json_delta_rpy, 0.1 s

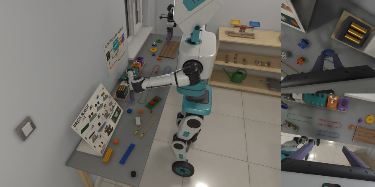R 270 -410 1096, 0 0 -100, 0 -100 0, 128. L 487 39 773, 0 0 -100, 53 -85 0, 31. Base. Camera 66 1166 1897, 22 -71 -67, -96 -27 -3

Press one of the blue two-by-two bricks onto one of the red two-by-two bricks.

{"left": {"position": {"x": -18.8, "y": -6.2, "z": 7.1}, "rotation": {"roll": -0.1, "pitch": 0.1, "yaw": 3.5}, "grip": 0.00}}
